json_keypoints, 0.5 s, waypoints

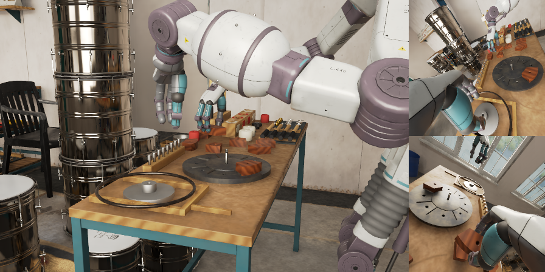R 592 -107 96, 1 0 -100, 33 94 0, 46, tips 22 24 153, 30 90 154, 6 91 154. L 520 401 215, 0 0 -100, -64 76 0, 50, tips 21 -23 153, 29 -93 154, 6 -93 154. Camera 103 1283 390, 34 -91 -22, -94 -35 1
{"right": {"points": [591.2, -107.0, 216.4, 581.0, -138.1, 96.3, 602.9, -75.5, 96.5], "thumb": [21.7, 23.7, 153.1], "index": [29.9, 90.2, 154.4], "middle": [6.0, 90.6, 154.2]}, "left": {"points": [520.6, 401.0, 334.9, 497.9, 427.3, 214.9, 542.9, 373.9, 215.0], "thumb": [21.4, -22.8, 152.9], "index": [29.4, -93.0, 154.3], "middle": [5.5, -93.2, 154.3]}}

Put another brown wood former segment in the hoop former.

{"right": {"points": [585.2, -43.1, 216.8, 591.4, -68.6, 96.9, 578.8, -18.4, 96.7], "thumb": [23.5, 47.9, 148.1], "index": [29.6, 75.1, 151.4], "middle": [6.1, 82.0, 152.0]}, "left": {"points": [520.5, 401.2, 334.9, 497.8, 427.5, 214.8, 543.0, 373.9, 215.0], "thumb": [21.6, -22.6, 152.9], "index": [29.4, -92.4, 154.3], "middle": [5.3, -93.7, 154.3]}}
